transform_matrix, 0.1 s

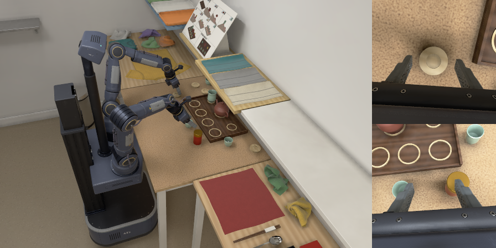R 455 -139 923, 65 1 -76, 1 -100 0, 72. L 509 280 848, 34 4 -94, 14 -99 1, 76. Base. Camera -40 -1308 1993, 28 70 -65, 94 -34 3
right matrix: 0.763 0.014 0.647 0.455 0.011 -1.000 0.009 -0.139 0.647 0.000 -0.763 0.923; gripper: 0.072
left matrix: 0.931 0.139 0.338 0.509 0.133 -0.990 0.042 0.280 0.341 0.006 -0.940 0.848; gripper: 0.076
base: 0.000 0.000 0.000

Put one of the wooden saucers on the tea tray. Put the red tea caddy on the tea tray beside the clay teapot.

right matrix: 0.763 -0.012 0.646 0.446 -0.009 -1.000 -0.008 -0.164 0.646 0.001 -0.764 0.908; gripper: 0.068
left matrix: 0.931 0.139 0.338 0.509 0.132 -0.990 0.043 0.280 0.341 0.005 -0.940 0.848
